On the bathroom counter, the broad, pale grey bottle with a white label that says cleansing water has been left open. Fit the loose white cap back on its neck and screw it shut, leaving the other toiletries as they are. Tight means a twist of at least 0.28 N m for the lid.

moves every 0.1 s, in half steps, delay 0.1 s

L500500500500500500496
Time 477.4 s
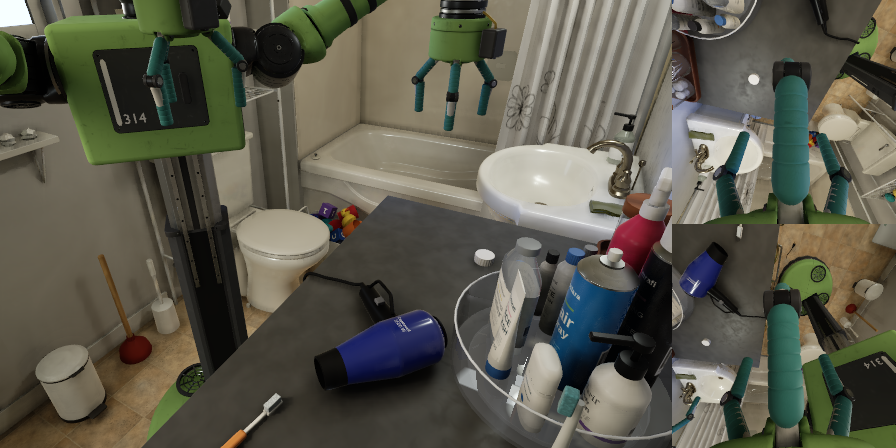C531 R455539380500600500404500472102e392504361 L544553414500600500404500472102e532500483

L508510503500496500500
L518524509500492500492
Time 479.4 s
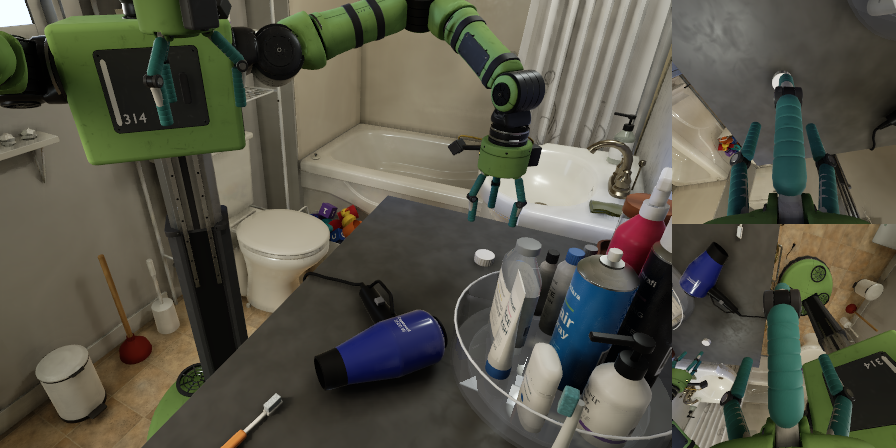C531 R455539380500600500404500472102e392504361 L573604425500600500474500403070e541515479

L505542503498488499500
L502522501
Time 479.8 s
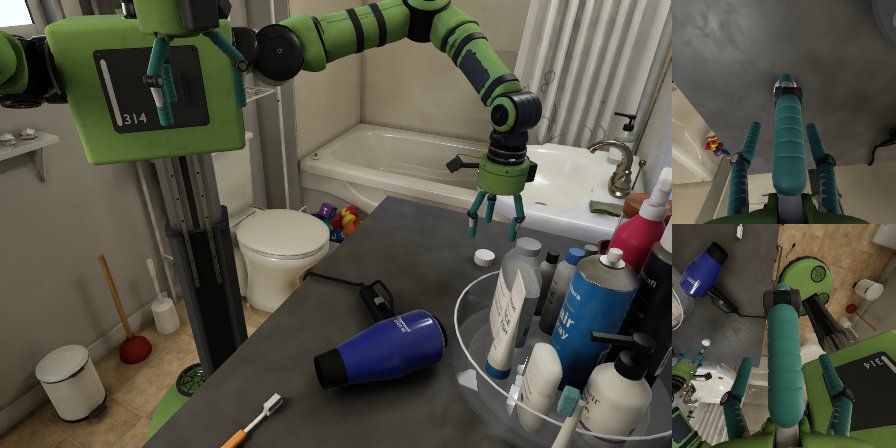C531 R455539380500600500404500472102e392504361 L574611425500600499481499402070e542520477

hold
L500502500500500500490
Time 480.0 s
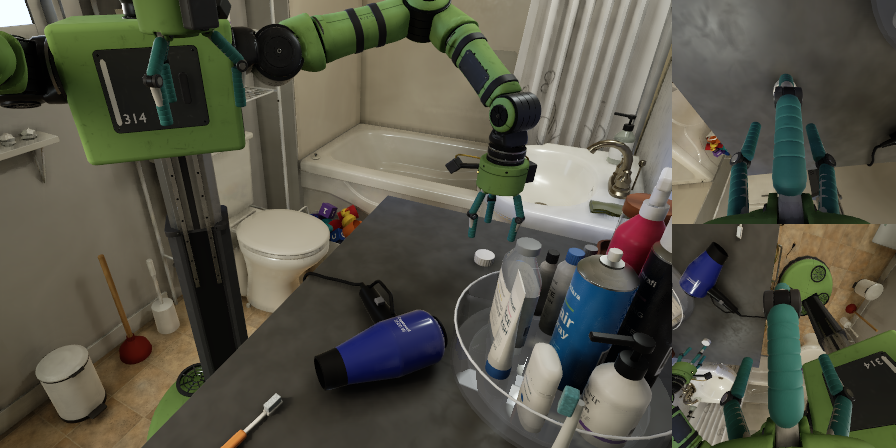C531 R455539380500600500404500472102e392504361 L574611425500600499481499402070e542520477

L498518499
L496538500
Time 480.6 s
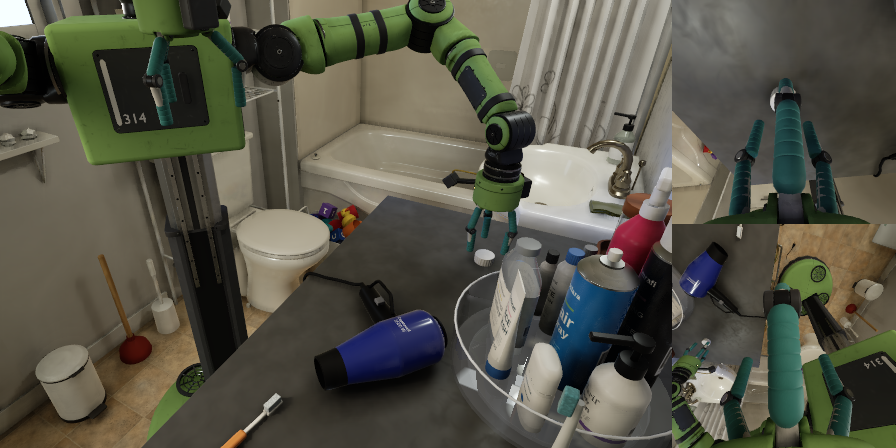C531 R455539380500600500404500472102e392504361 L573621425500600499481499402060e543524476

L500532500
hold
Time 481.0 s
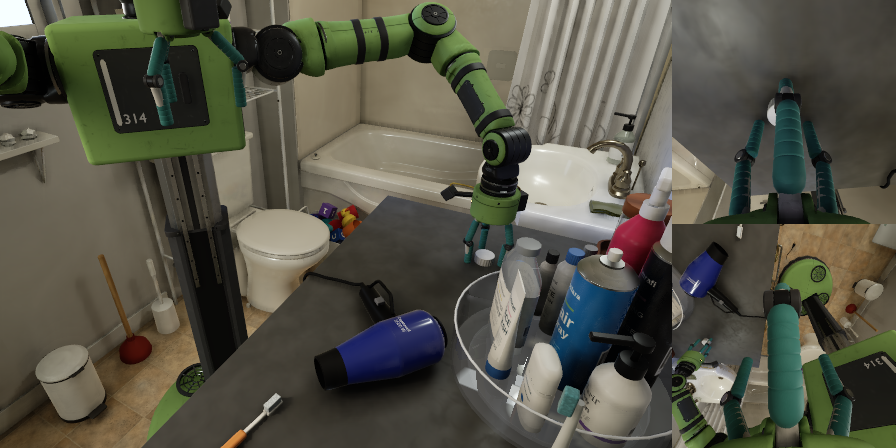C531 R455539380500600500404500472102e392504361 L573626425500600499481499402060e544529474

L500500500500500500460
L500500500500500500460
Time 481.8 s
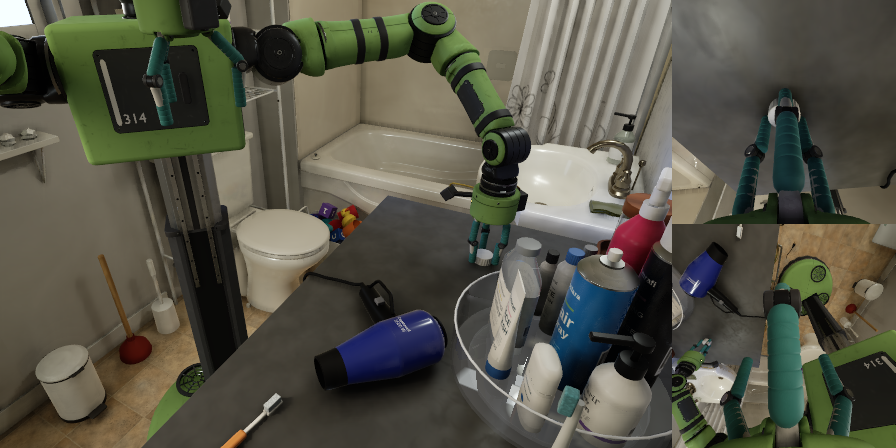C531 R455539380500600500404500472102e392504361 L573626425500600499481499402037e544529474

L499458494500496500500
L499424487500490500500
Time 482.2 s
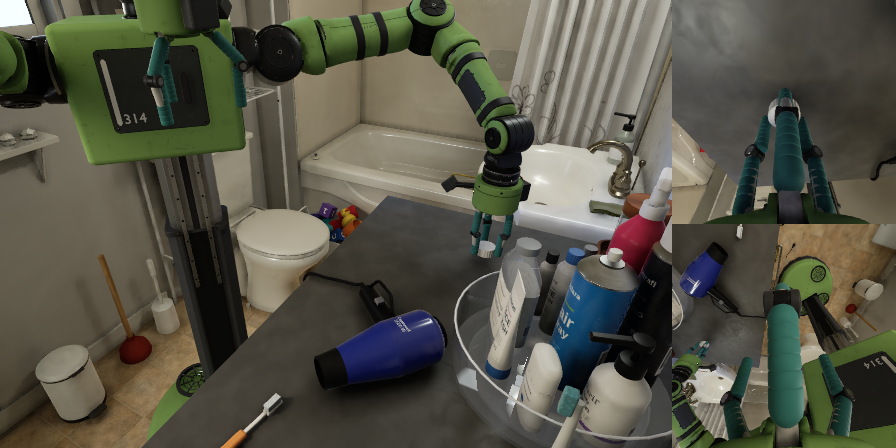C531 R456539380500600500404500472102e392504361 L573618424500600499484499401037e544525475

L493394462502462501500
L492400452502456501500
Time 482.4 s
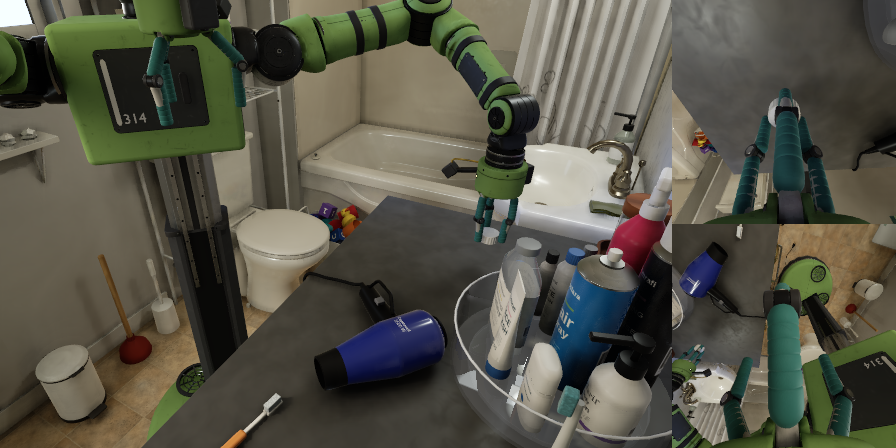C531 R455539380500600500404500472102e392504361 L573609421501600499493499400037e543521476

L491406444502454501500e503500488
L491412437500452500500
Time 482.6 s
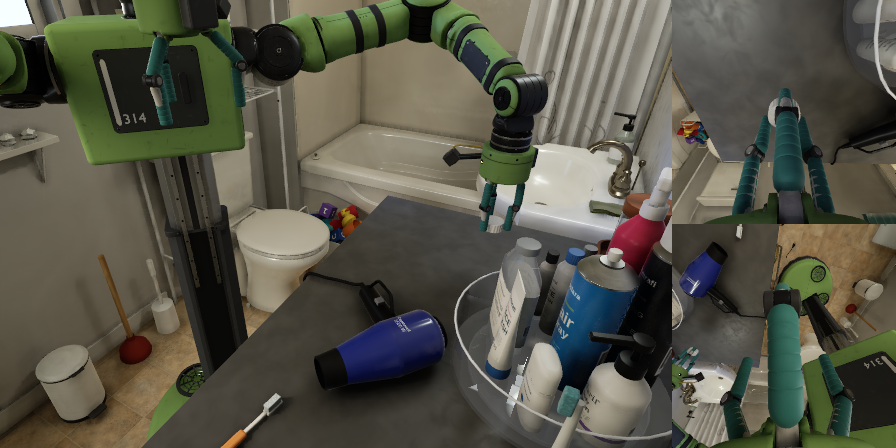C531 R455539380500600500404500472102e392504361 L572602418500600500503500400037e542520476

L491416432500454500500
L493424434500458500500e520606465
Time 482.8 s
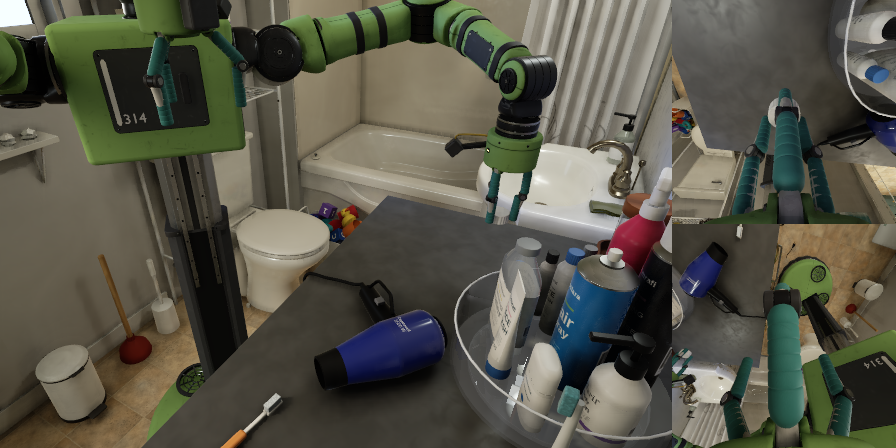C531 R455539380500600500404500472102e392504361 L571595413500600500516500401037e543520475

L493432441500460500500e519650444
L492440445500462500500e510656421
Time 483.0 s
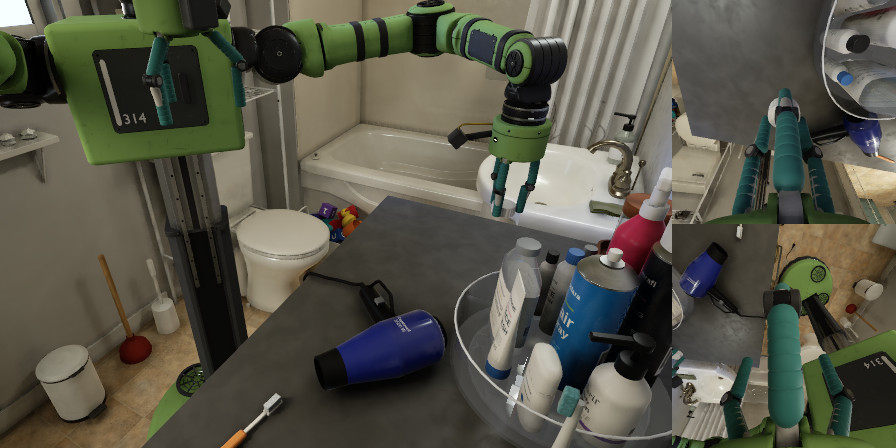C531 R455539380500600500404500472102e392504361 L570587407500600500529500404037e545527472

L491444444500464500500e503610410
L487444442500468500500e502548411
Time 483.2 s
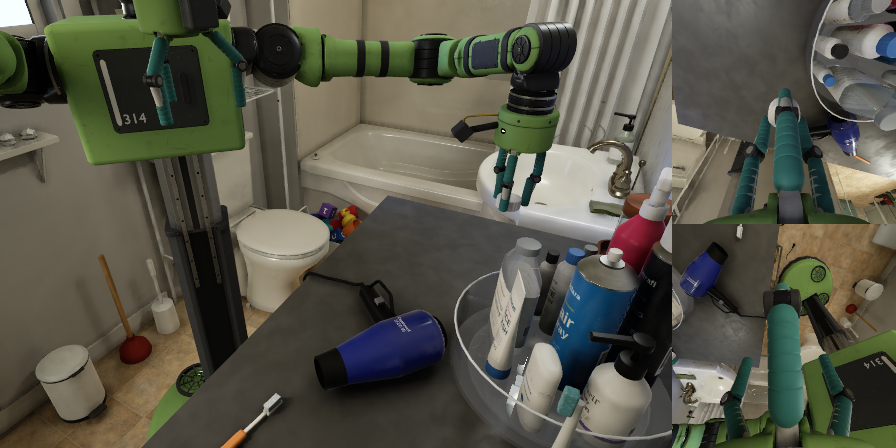C531 R455539380500600500404500472102e392504361 L570581402500600499542499409037e546540467

L488446440501468498500e504494424
L488448438501468498500e503466436
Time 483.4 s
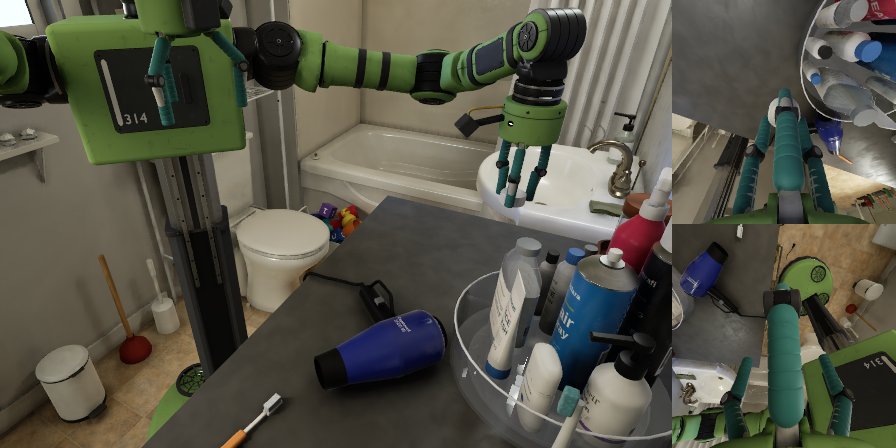C531 R456539380500600500404500472102e392504361 L569577397500600500551500414037e546547459

L492452435500468500500e501456439
L493460426500466500500e497458431
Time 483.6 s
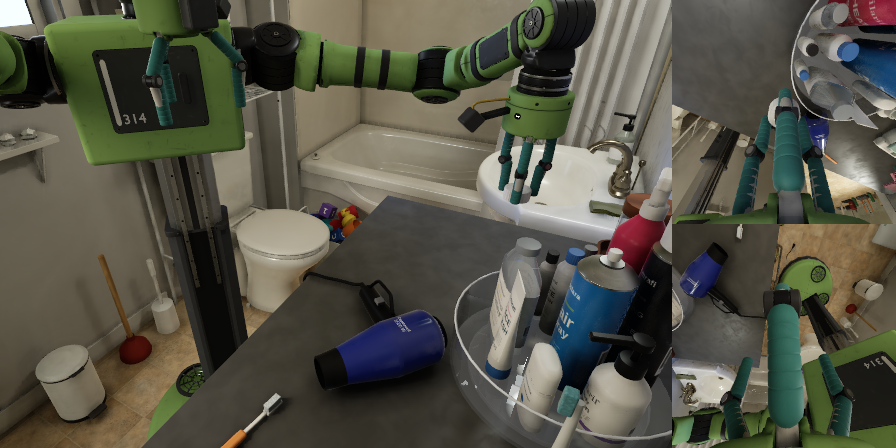C531 R455539380500600500404500472102e392504361 L568572392500600501559500419037e547544453

L492470412498464499500e491466414
L490488404498466499500e484480409
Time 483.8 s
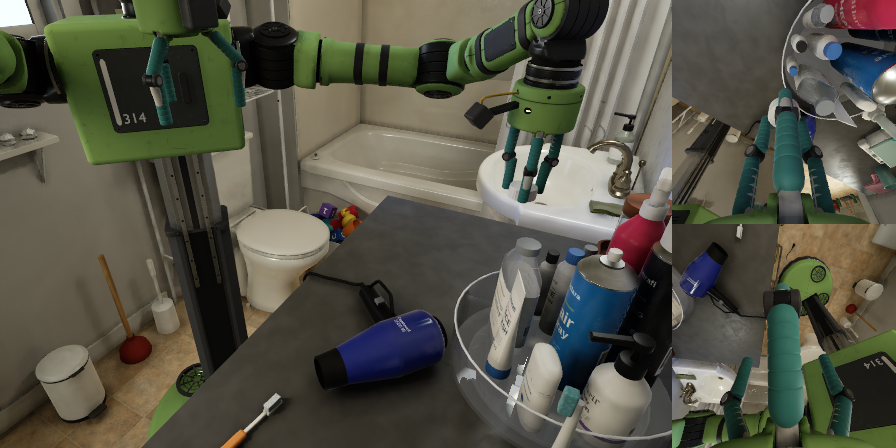C531 R455539380500600500404500472102e392504361 L568569386500600500566501425037e547541448

L488506407498472499500e484482418
L491522425498480499500
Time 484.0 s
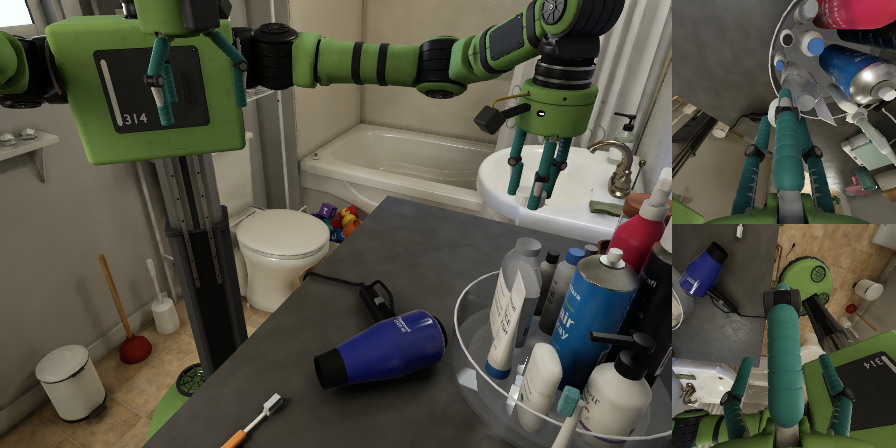C531 R455539380500600500404500472102e392504361 L567568378500600500574500432037e545538440

L494534454499488497500
L498534477498494499500
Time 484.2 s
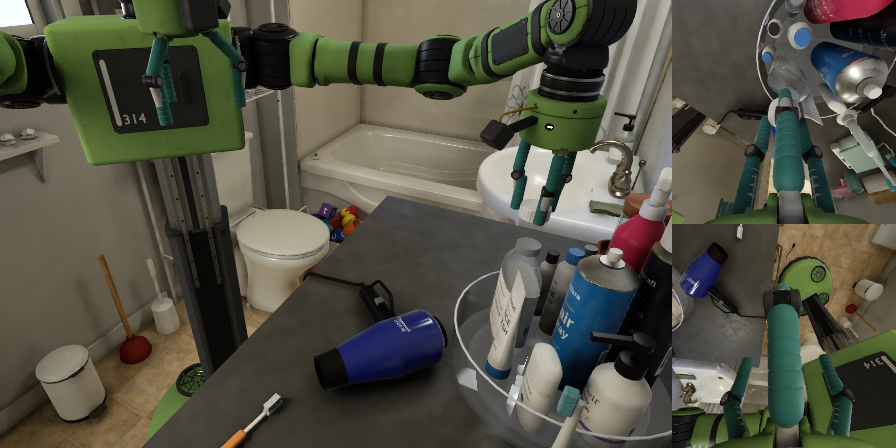C531 R455539379500600500404500472102e392504361 L566570371500600500578500437037e544537434

L500524493
hold
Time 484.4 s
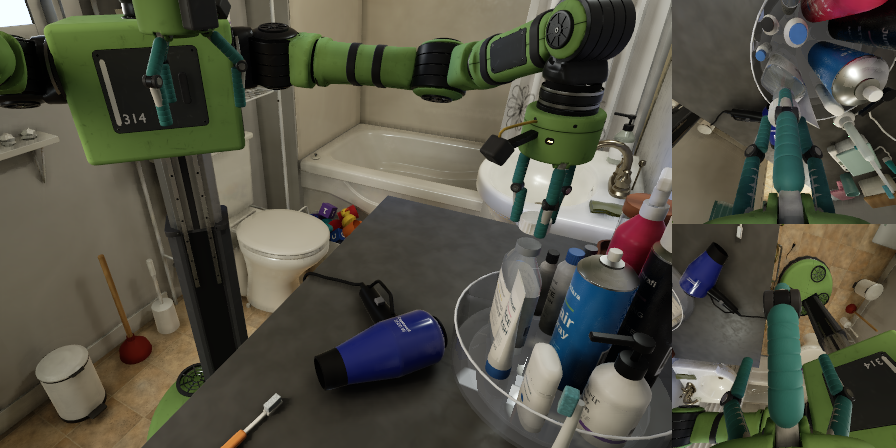C531 R455539380500600500404500472102e392504361 L566573369500600500578500438037e543538432

hold
hold
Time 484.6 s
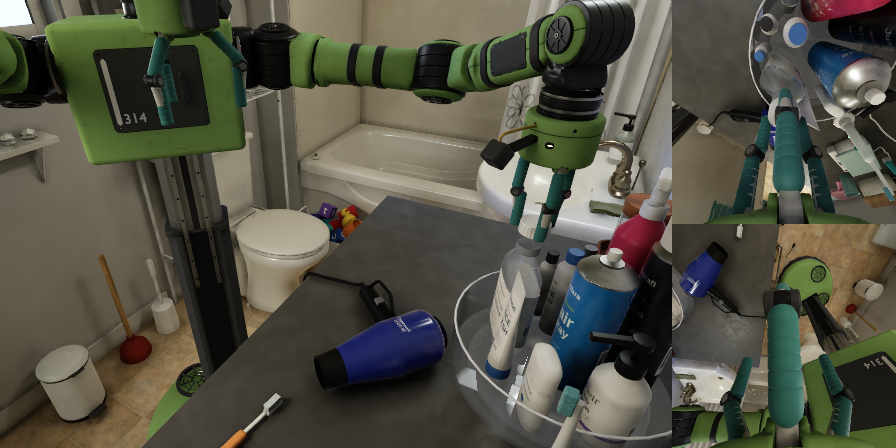C531 R456539380500600500404500472102e392504361 L566574369500600500579500438037e543539432

L500500500
L502506501
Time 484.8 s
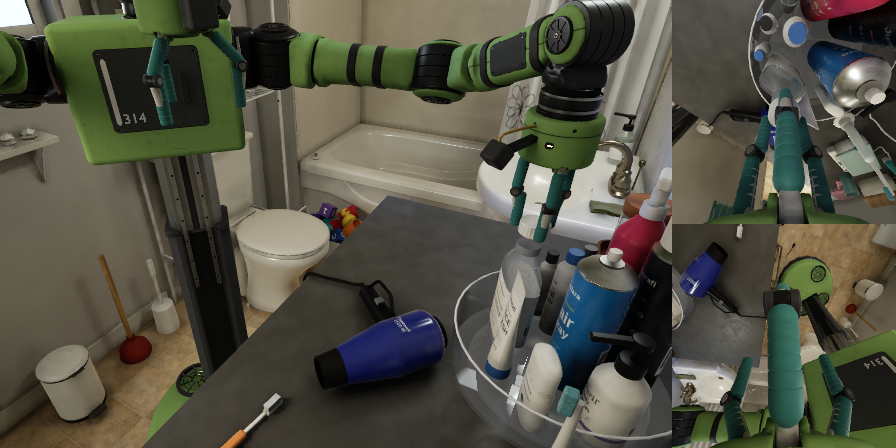C531 R455539380500600500404500472102e392504361 L566574369500600500578500438037e543539432

L501514503
L501520503
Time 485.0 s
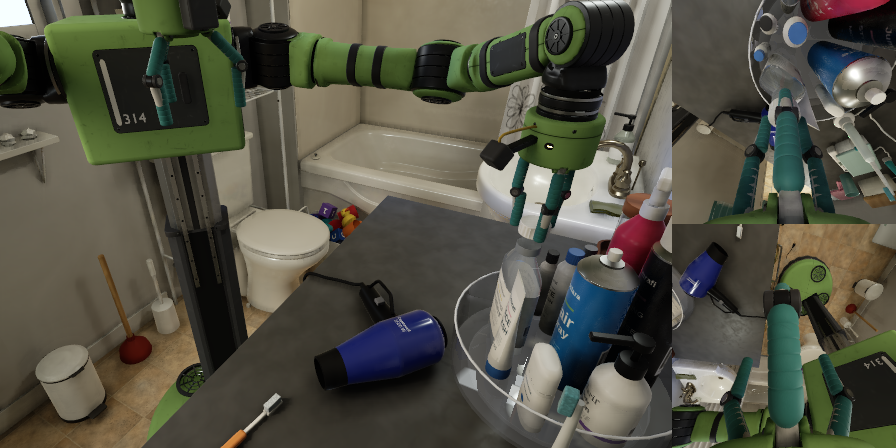C531 R455539380500600500404500472102e392504361 L566574369500600500578500438037e543539432

L499524502
L500524500
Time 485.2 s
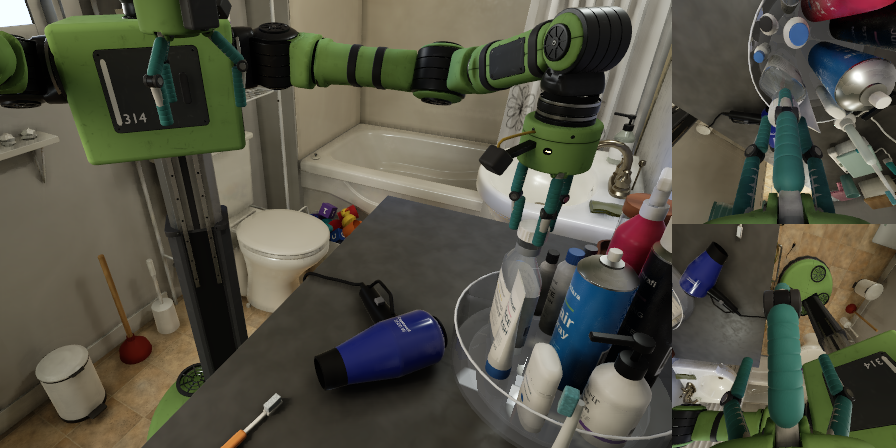C531 R455539380500600500404500472102e392504361 L566576370500600500578500438037e543540432

L500524500
L500520500
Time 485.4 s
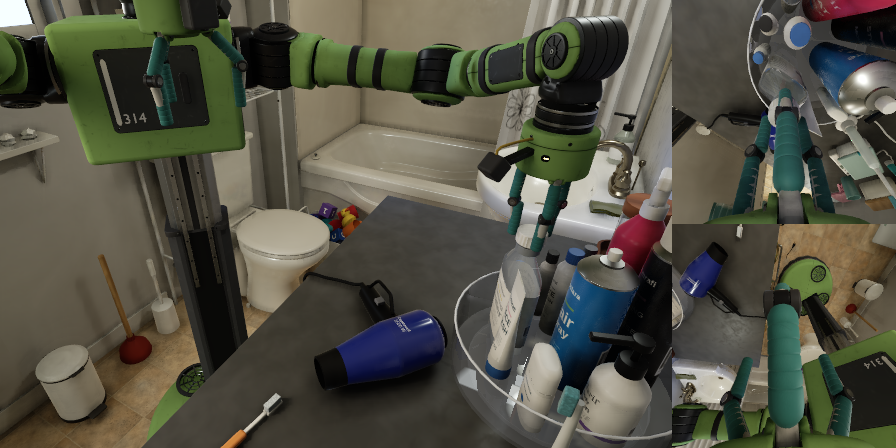C531 R455539380500600500404500472102e392504361 L566578370500600500578500438037e543540433

L500520500
L500516500
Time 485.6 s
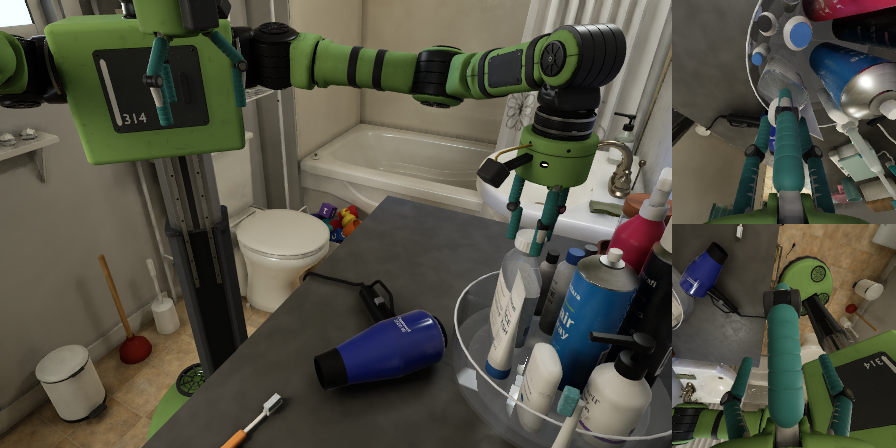C531 R455539380500600500404500472102e392504361 L566580370500600500578500438037e544541433

L500512500
hold
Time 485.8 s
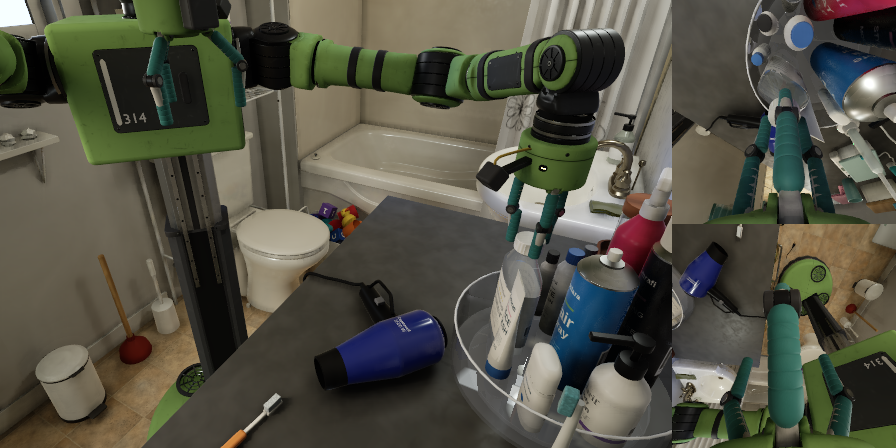C531 R455539380500600500404500472102e392504361 L566581370500600500578500438037e544542433

hold
hold
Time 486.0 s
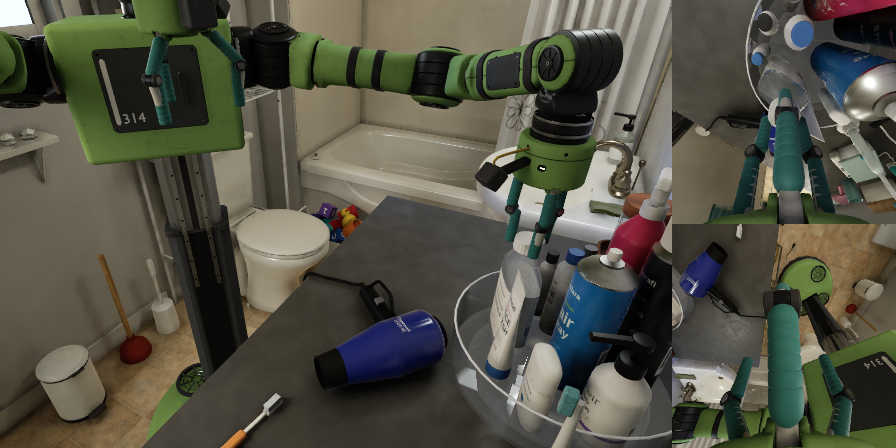C531 R455539380500600500404500472102e392504361 L566581370500600500578500438037e544542433

L503510499500502500500
L503510499500522500500
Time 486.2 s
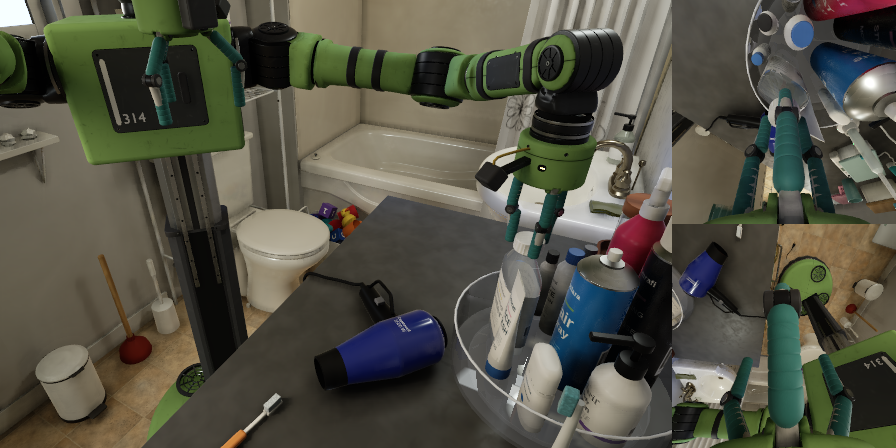C531 R455539380500600500404500472102e392504361 L566581370500600500578500438037e544542433

L501510498500548500500
L501510498500578500500
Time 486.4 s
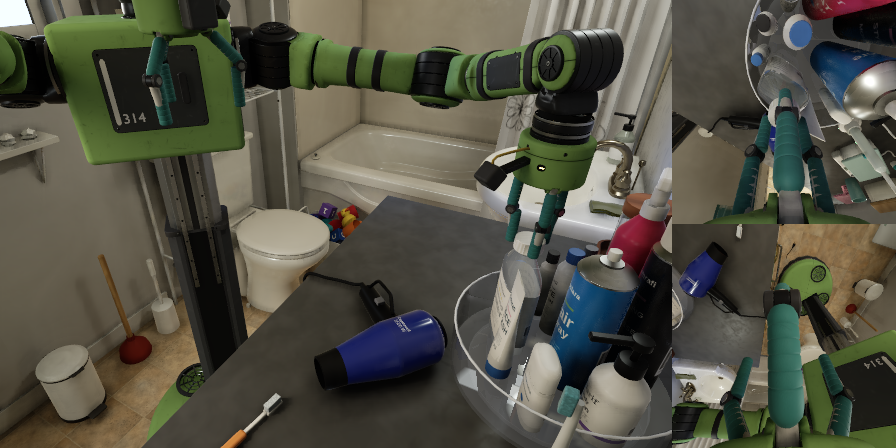C531 R455539380500600500404500472102e392504361 L566581370500600500575500434037e544542433

L501508498500602500500
L501510498500616500500
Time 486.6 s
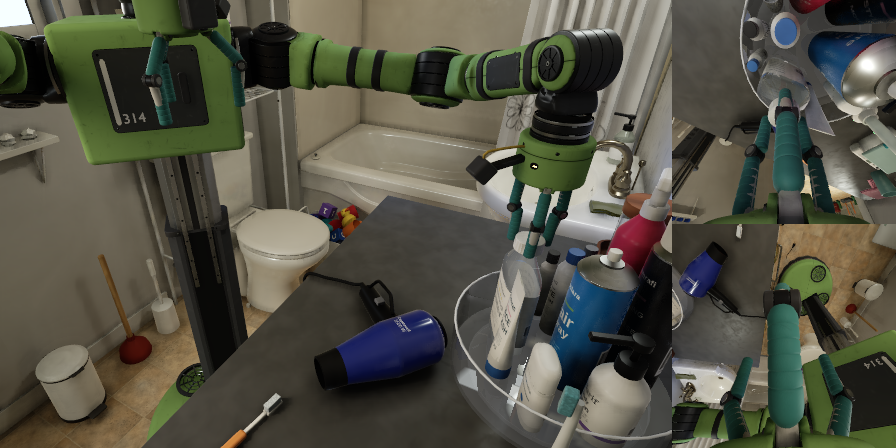C531 R455539380500600500404500472102e392504361 L566581370500600500558500418037e544542433

L501510498500622500500
L501508498500624500500
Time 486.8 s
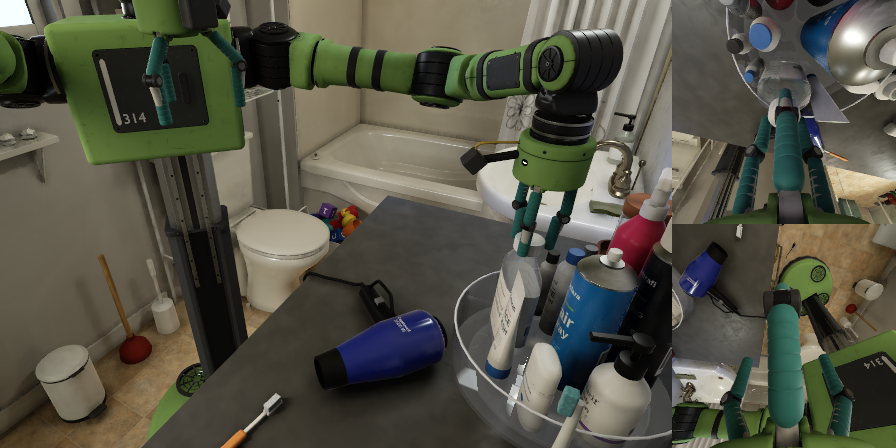C531 R455539380500600500404500472102e392504361 L566581370500600500527500404037e544542433

L501508498500624500500
L501508498500624500500
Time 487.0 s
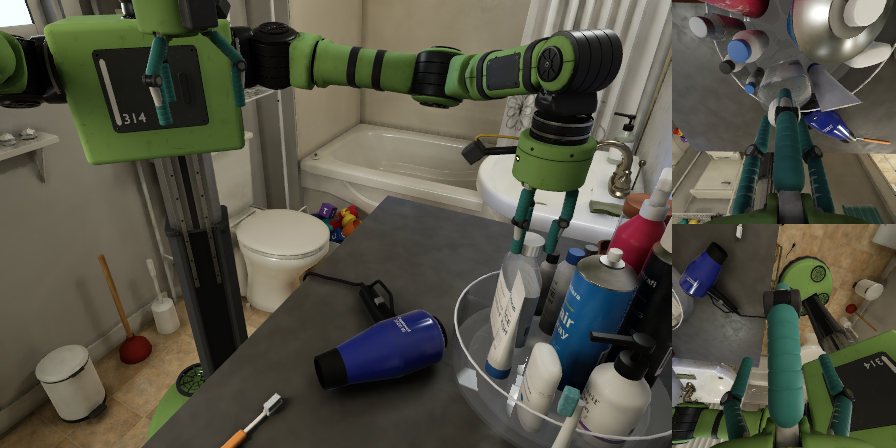C531 R455539380500600500404500472102e392504361 L566581370501600500492500400037e544541433

L501510498499624502500
L501508498499624502500
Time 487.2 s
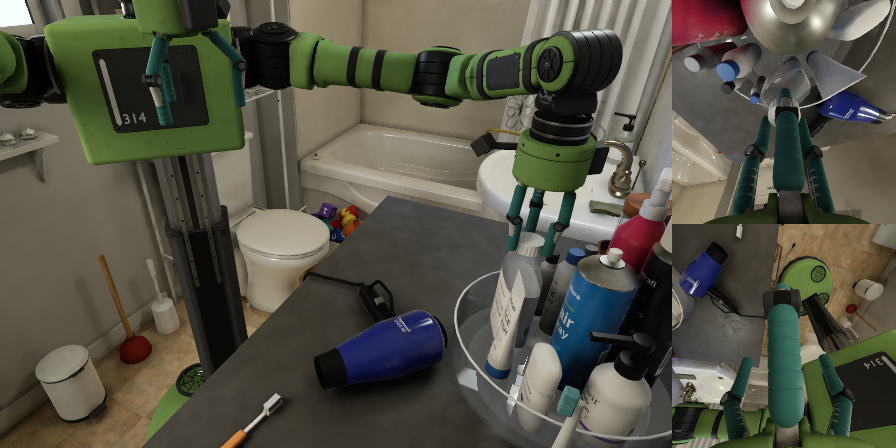C531 R455539380500600500404500472102e392504361 L566581370500600500466500406037e544541434

L501508498500624500500
L500508500500624500500
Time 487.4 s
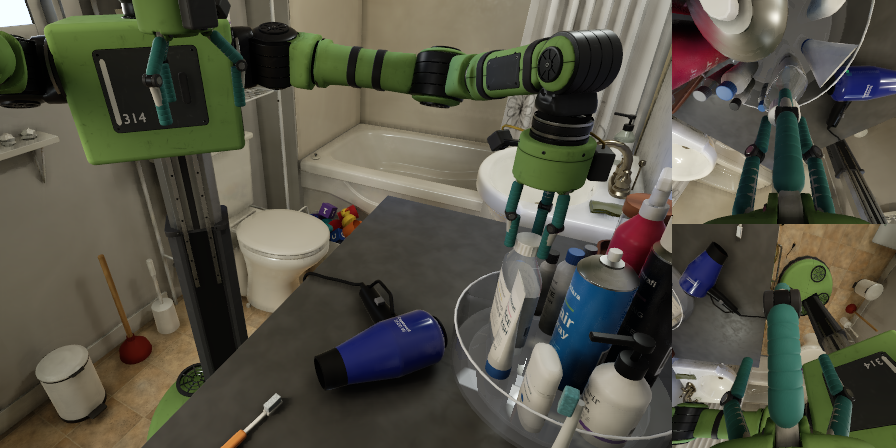C531 R455539380500600500404500472102e392504361 L566581370500600500429500430037e544541434

L500510500500624500500
L500508500502624501500
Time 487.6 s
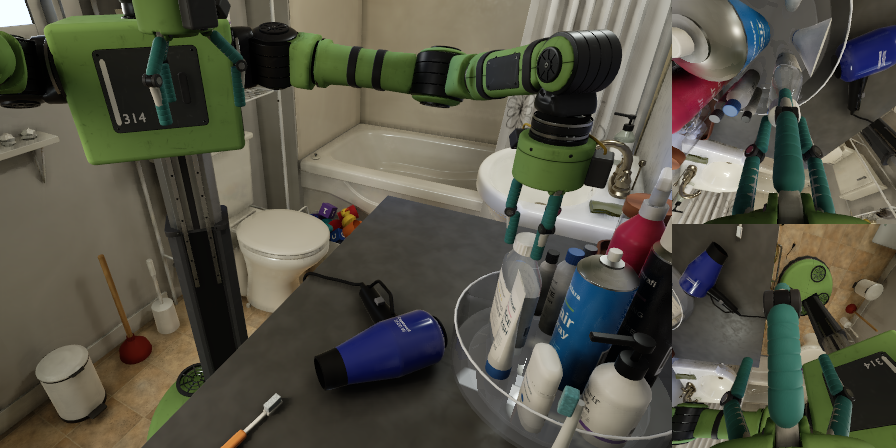C531 R455539380500600500404500472102e392504361 L566581370500600500409500459037e544541434

L501508498502624501500
L501510498502624501500
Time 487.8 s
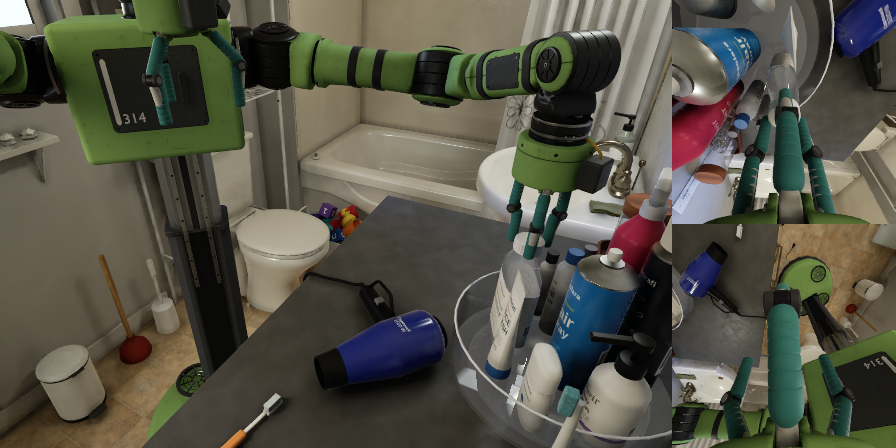C531 R455539380500600500404500472102e392504361 L566581370500600500400500493037e544541434

L500508500502624501500
L500510500502624501500
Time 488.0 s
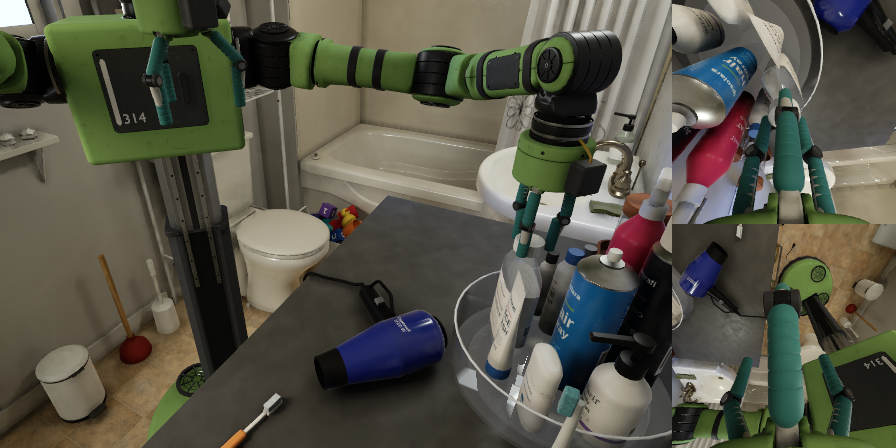C531 R455539380500600500404500472102e392504361 L566581370500600500402500520037e544541434

L502510501502626501500
L502508501502618501500
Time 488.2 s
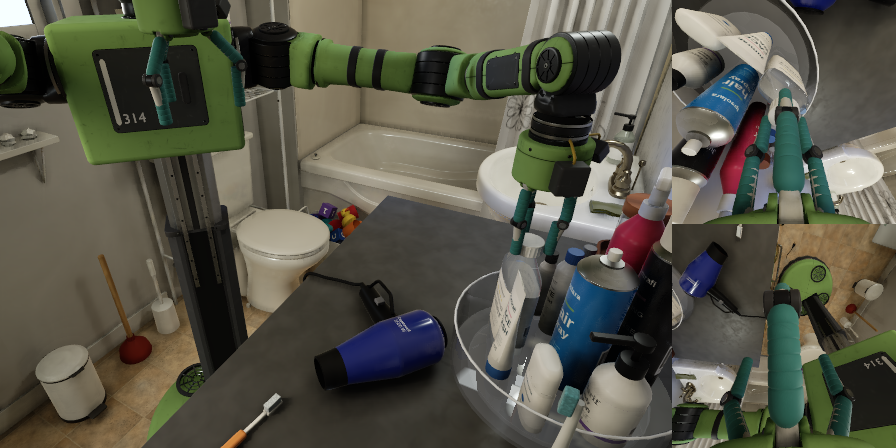C531 R455539380500600500404500472102e392504361 L566581370500600500420500560037e544541434

L502510501502606501500
L502510501502580501500
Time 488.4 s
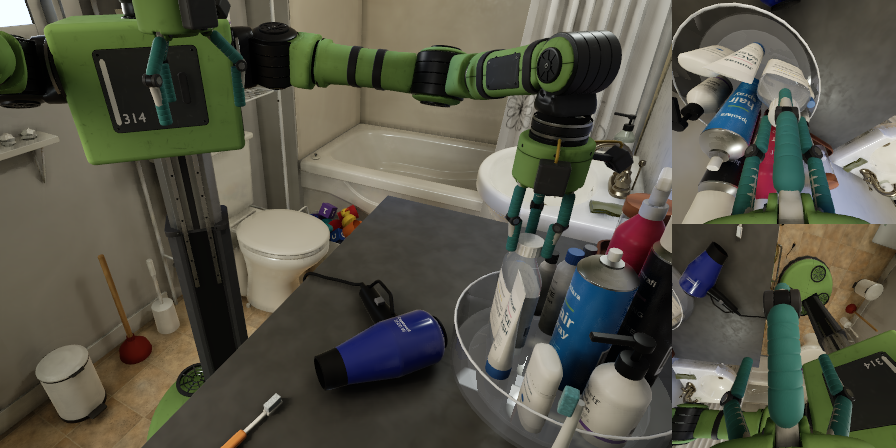C531 R455539380500600500404500472102e392504361 L566581370500600500445500583037e544541434

L502510501502548501500
L500510500502522501500
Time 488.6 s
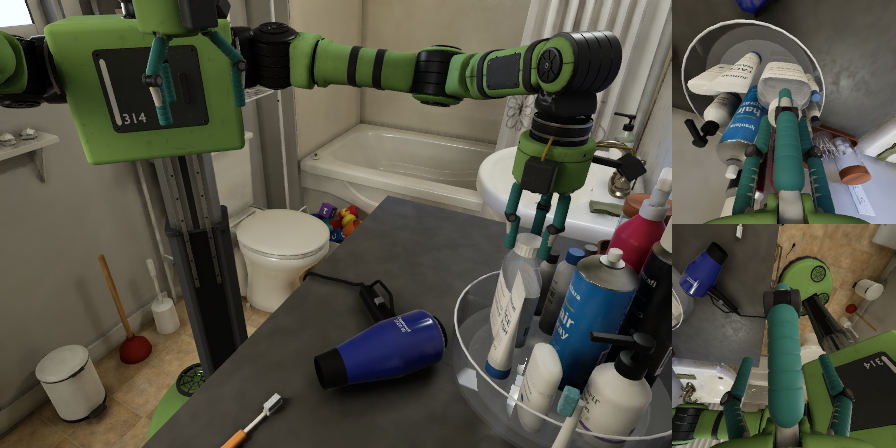C531 R455539380500600500404500472102e392504361 L566581370500600500462500592037e544541434

hold
hold
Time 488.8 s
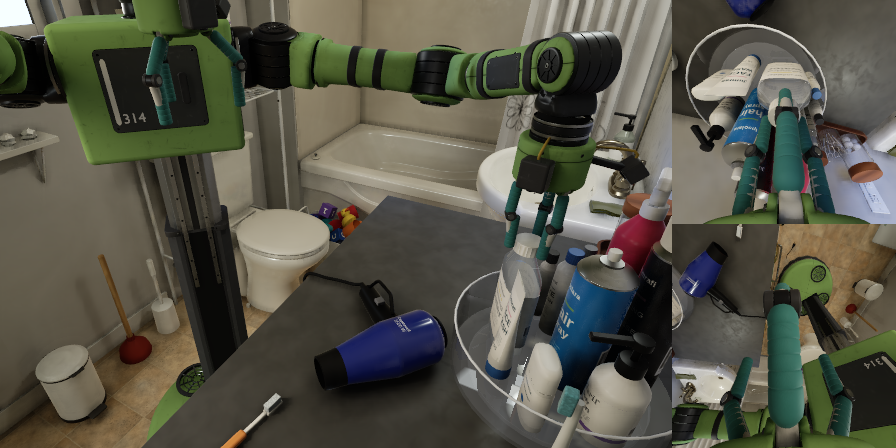C531 R455539380500600500404500472102e392504361 L566581370500600500470500595037e544541434

hold
L501490498
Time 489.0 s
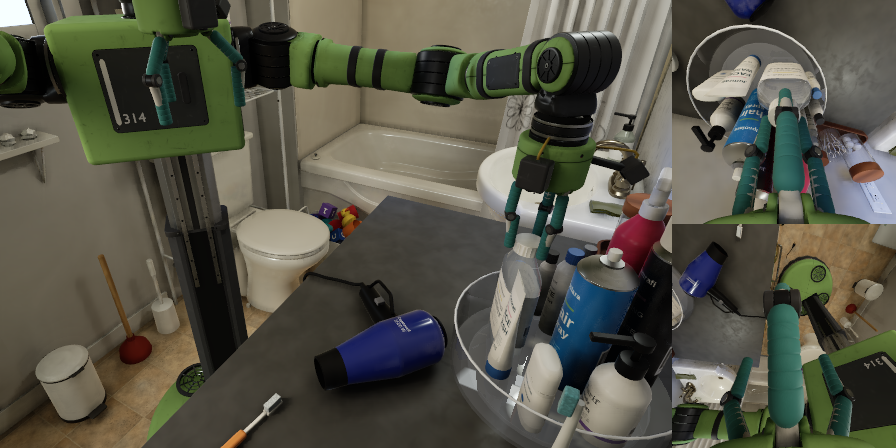C531 R455539380500600500404500472102e392504361 L566581370500600500470500596037e544541434

L501470498
L500442500
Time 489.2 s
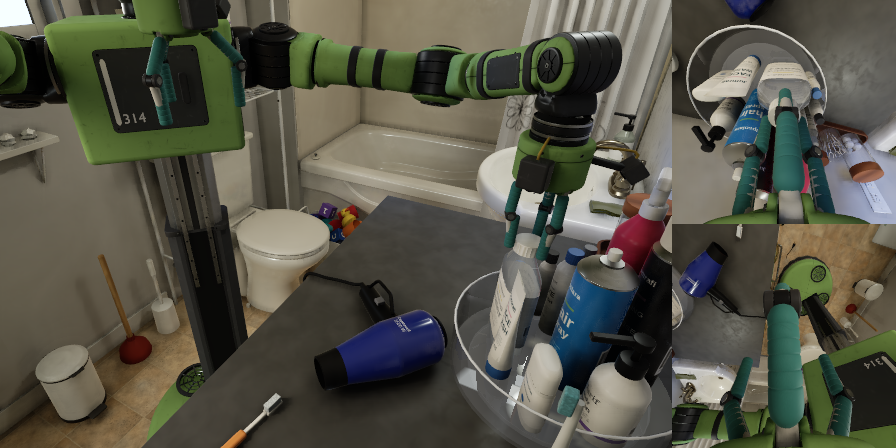C531 R455539380500600500404500472102e392504361 L566581370500600500471500596037e544541434

L496416500
Re500500500 L492402502e495452485
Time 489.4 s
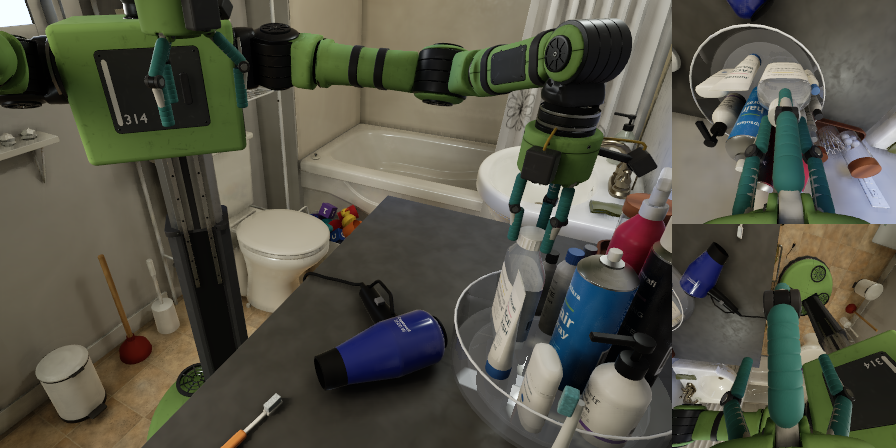C531 R456539379500600500404500472102e392504361 L566577369499600501471499596037e544540433

L490396505e495440485
L487398509e494440494
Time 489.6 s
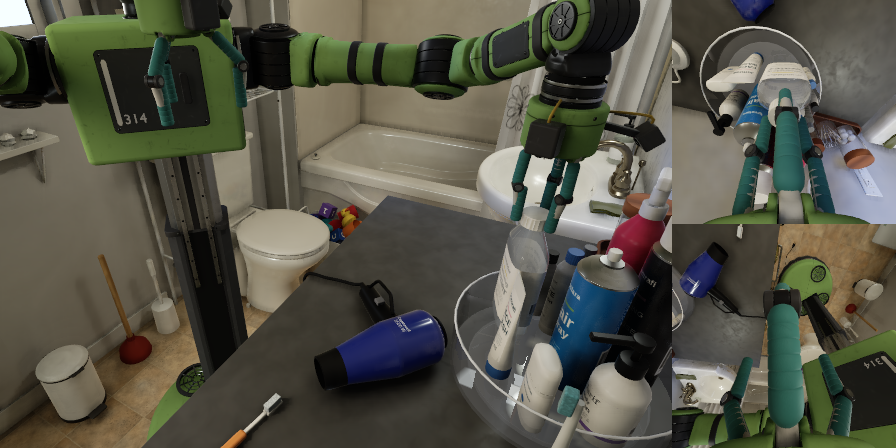C531 R456539380500600500404500472102e392504361 L565568370499600500471499596037e543537431

R503502499 L478408512e497440505
R511514498499500494500e496498500 L458434521e504456527
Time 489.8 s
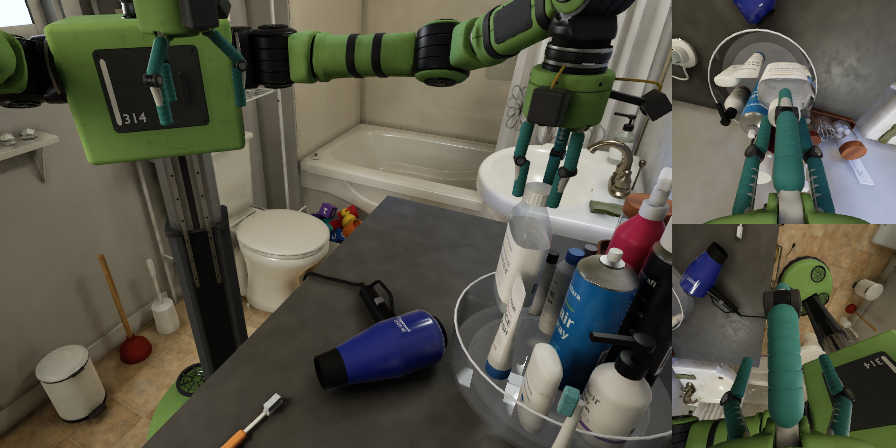C531 R455539380500600500404500472102e392504361 L564560370500600500471500596037e543531431

R525528495498498489500e491496499 L435460527500496500500e509472541
R541548491497496479500e489510491 L420482525500478500500e508484543
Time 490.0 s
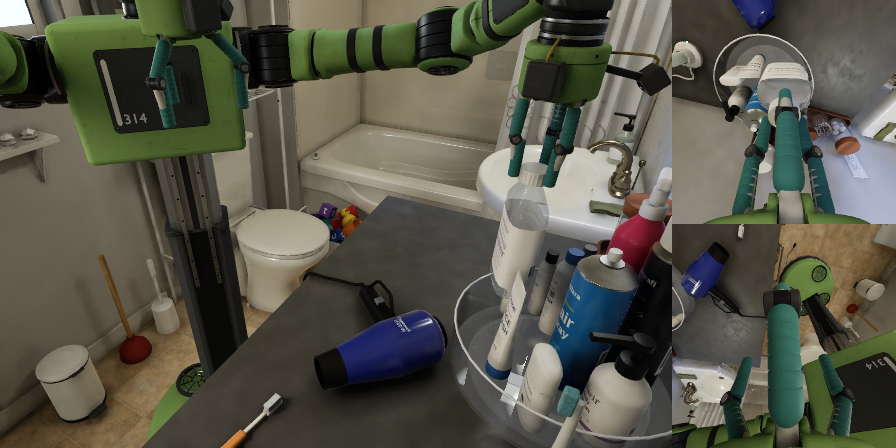C531 R457540379501600500404501472102e392504361 L561554372500600500471500596037e543527432

R560564488495494466500 L417492515500454500500e506482532
R572578484494492454500 L423496501500430500500e501482517
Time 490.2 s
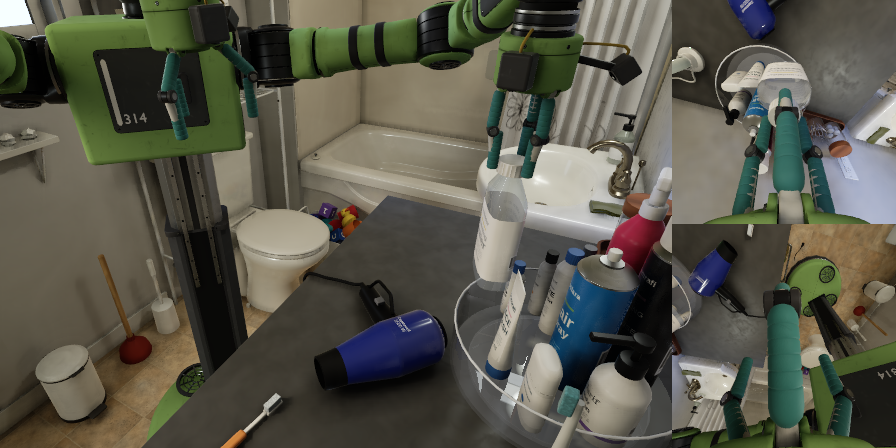C531 R459543379505600499404505471102e391504361 L556553374500600500468500595037e544525436

R581584481492490445500e479584463 L431500489501414503500e497484501
R584586480491488440500 L437500483501406503500
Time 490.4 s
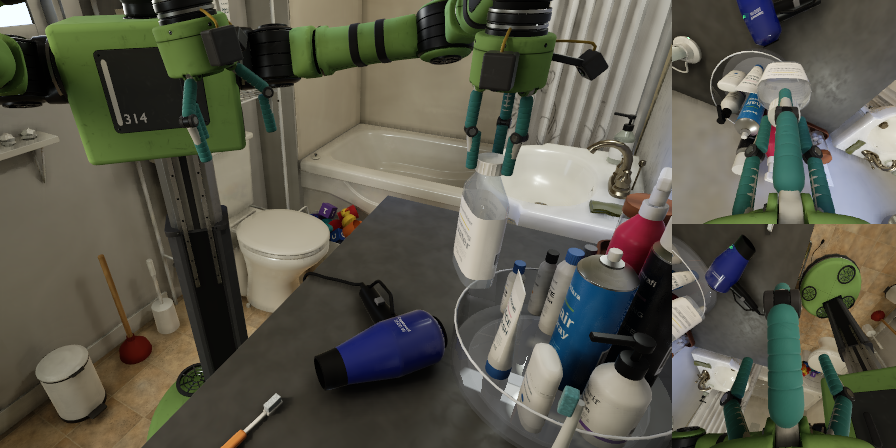C531 R467551377520598497407519468102e390508359 L548553374501600500446500584037e544524438

R583586482492488438500 L441498484499404502500
R580584482492488435500 L442496487500404500500
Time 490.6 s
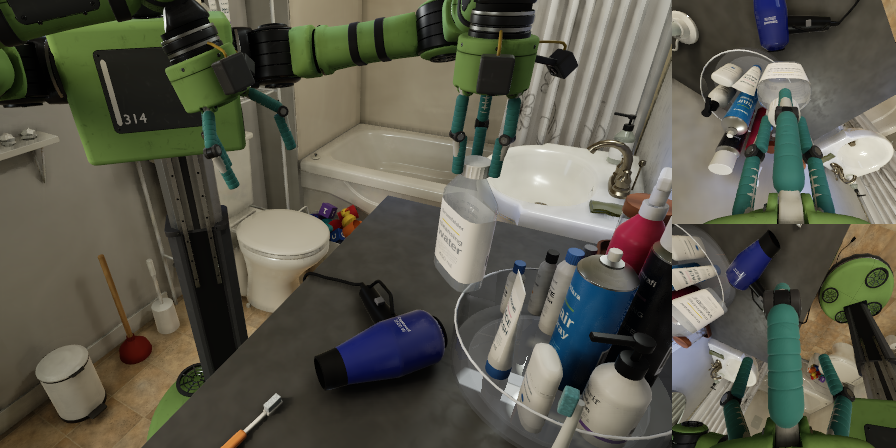C531 R472556376533594496411529466102e389515355 L544553373500600500430500571037e544523438

R577582483492488435500 L443496489500404500500
R581580485492488435500 L443498489500402500500
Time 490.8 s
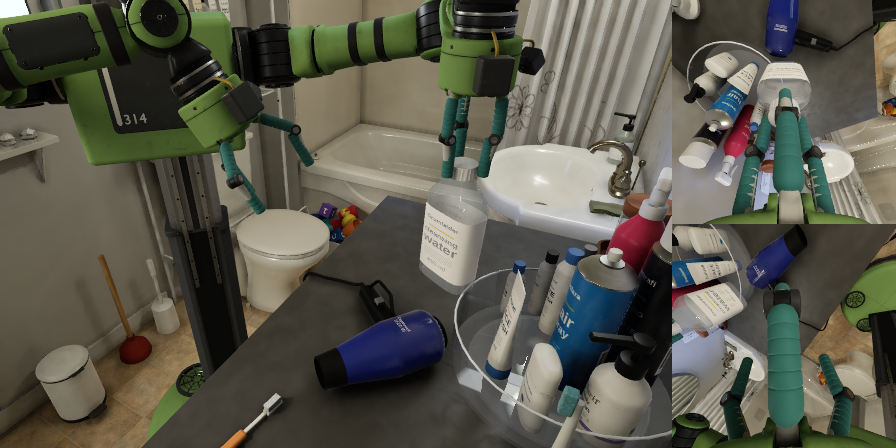C531 R481565374553585496421547461102e386524353 L538553371500600500410500543037e543523436

R584578487491488437500 L444498488500402500500e494492484
R596572488492490442500 L445498486500404500500e492488483
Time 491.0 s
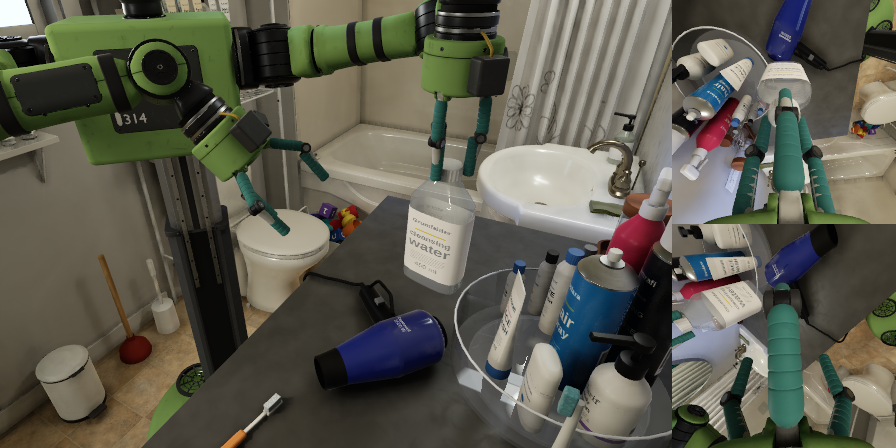C531 R488572372568574496432560457102e384533351 L533553370500600500401500516037e543522435

R606562487492490450500 L442498487499410502500e491486480
R615544488495494463500 L444498488499424502500e491490480
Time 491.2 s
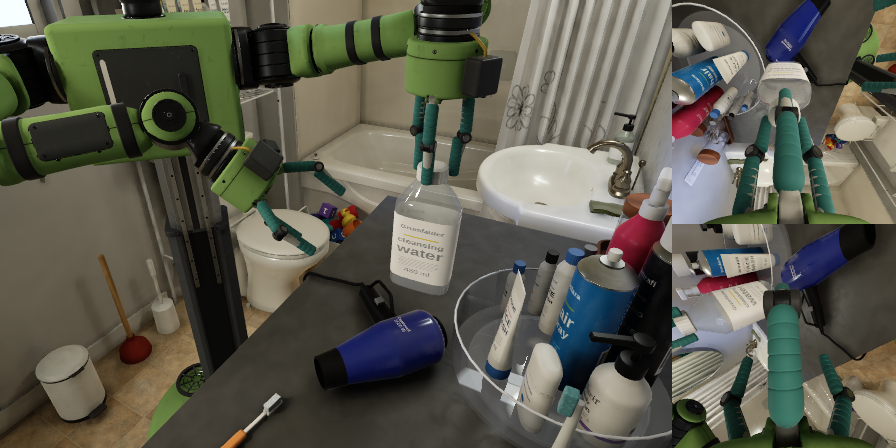C531 R496578371579561497444569454102e384544352 L528554369500600500401500488037e542522433

R616526489496496476500 L448498488499442502500e491492480
R609512494 L465498492500464500500e492492483
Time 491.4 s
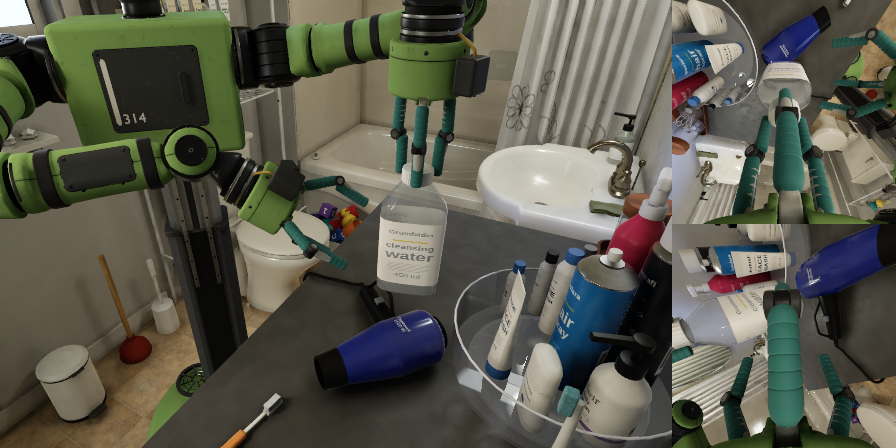C531 R503581370584555498451573452102e388552354 L525554368500600500404500471037e542521432

R596506495
R579504496
